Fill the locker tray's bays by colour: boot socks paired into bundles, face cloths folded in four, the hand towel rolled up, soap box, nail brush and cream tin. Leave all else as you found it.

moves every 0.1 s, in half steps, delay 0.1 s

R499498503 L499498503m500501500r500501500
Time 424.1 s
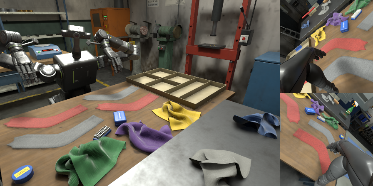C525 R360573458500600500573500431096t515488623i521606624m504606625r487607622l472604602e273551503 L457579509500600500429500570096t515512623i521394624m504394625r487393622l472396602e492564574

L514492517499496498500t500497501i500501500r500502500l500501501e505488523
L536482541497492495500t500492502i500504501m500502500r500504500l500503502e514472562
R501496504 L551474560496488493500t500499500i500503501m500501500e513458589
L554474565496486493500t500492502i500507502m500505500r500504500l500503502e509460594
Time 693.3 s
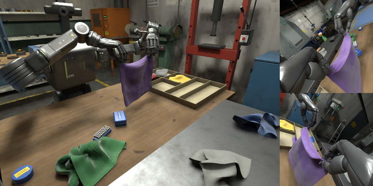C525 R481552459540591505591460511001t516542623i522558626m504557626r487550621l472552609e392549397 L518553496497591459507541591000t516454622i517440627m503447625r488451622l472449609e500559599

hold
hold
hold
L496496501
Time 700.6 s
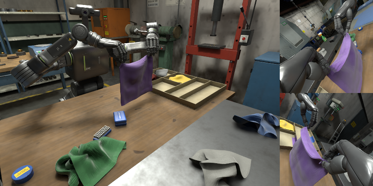C525 R481551459540591505591460511001t516542623i522558626m504557626r487550621l472552609e377559430 L517553496497591459508541591000t516454622i517440627m503447625r488451622l472449609e529556605

hold
hold
hold
hold
hold
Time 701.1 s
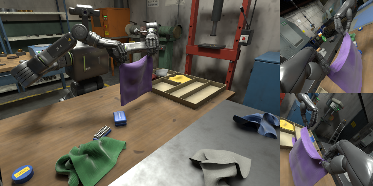C525 R480552458540591505591459511001t516542623i522558626m504557626r487550621l472552609e376559430 L517553495497591459508541591000t516454622i517440627m503447625r488451622l472449609e529556605

hold
hold
R485500510 L488498510
R473502517 L476498522
R465502520501500497500 L470498527497500499500
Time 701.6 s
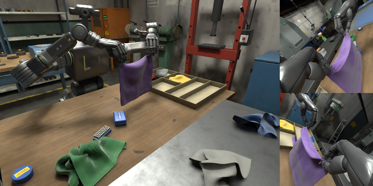C525 R480552458540591505591459511001t516542623i522558626m504557626r487550621l472552609e376559430 L517553495497591459508541591000t516454622i517440627m503447625r488451622l472449609e529556605

R465502520 L469498525
R466504522 L469500522
R468504521499500498500 L469498522
R468502521 L470498524498500501500
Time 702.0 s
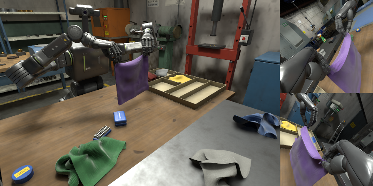C525 R473553463541591505590458510001t516542623i522558626m504557626r487550621l472552609e370560429 L510553501498591458508542590000t516454622i517440627m503447625r488451622l472449609e528556610

R466502522 L470498524
R466502522502500499500 L470498524498500501500
R466504522 L470496524
R467506519501500497500 L470496524
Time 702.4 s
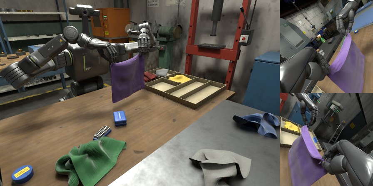C525 R466554467543590505590457510001t515542623i522558626m504557626r487550621l472552609e364560430 L505553506497590457507543590000t516454622i517440627m503447625r488451622l472449609e527557615

R467506519 L472498523
R468506521 L470500524498500501500
R468506523 L468502523
R468506523 L469506525500500500500
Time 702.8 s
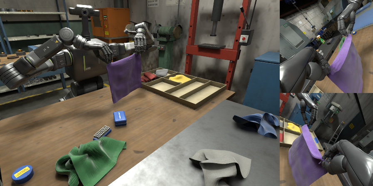C525 R460555471544590505589456510001t515542623i522558626m504558626r487550621l472552609e358561430 L499553510497590456507544590000t516454622i517440627m503447625r488451622l472449609e526556618

R466504522 L469506525e491492523
R470504520 L470506524
R474506519i499489496e476492506 L473506520
R483506514 L483504514
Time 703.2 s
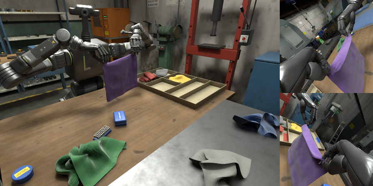C525 R454557476544590505589456510001t515542623i522558626m504558626r487550621l472552609e353561431 L492555515497590456507544590000t516454622i517440627m503447625r488451622l472449609e524555623

R489502509 L489502509
R495502503 L495502503
R498502501 L498502501
R500504500 L502504499
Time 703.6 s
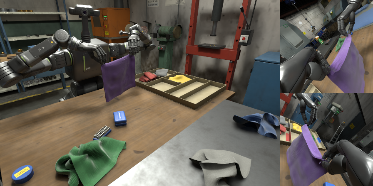C525 R451558478544590505589456510001t516542623i522558626m504558626r487550621l472552609e350560432 L490556517497590456507544590000t516454622i517440627m503447625r488451622l472449609e523556625

R503504498 L503506498
R507506493499500503500 L506508494503500501500
R512508490499500506500 L510510489504500499500
R515512486499500506500 L515512486506500498500
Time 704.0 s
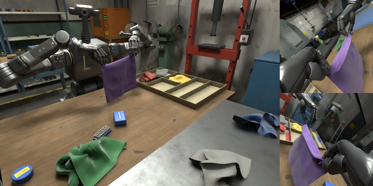C525 R452559477543590505589456510001t516542623i522558626m504558626r487550621l472552609e351561432 L491557517497590456507544590000t516454622i517440627m503447625r488451622l472449609e523556624

R516514485499500506500 L516514485506500498500
R518514484499500506500 L517514482506500498500
R521516484499500506500 L516514480506500498500
R520518482499500506500 L517518482507498500500
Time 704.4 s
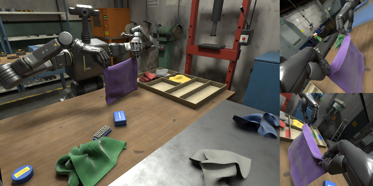C525 R455562474539592505591460511001t516542623i522558626m504558626r487550621l472552609e354562431 L494560514497592460507540592000t516454622i517440627m503447625r488451622l472449609e525557620

R517522482500500507500 L517520482507500500500
R517522482498500508500 L519522481506500498500
R519524481498500508500 L517524482506500498500
R520524482498500508500 L517524482507500500500
